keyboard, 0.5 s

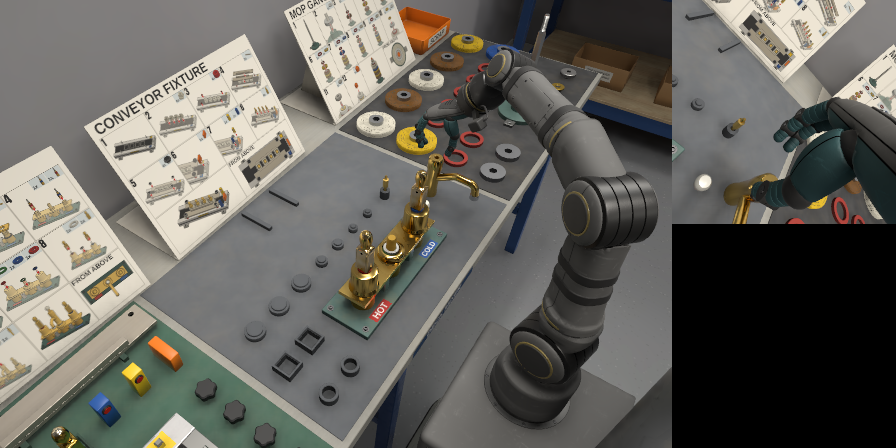R 194 622 812, 0 100 -1, -80 1 60, 43, tips 13 12 104, 20 67 106, 5 67 105. Base. Camera 779, 0 72 69, 100 1 0

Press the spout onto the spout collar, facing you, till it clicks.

> d8 f15 w18
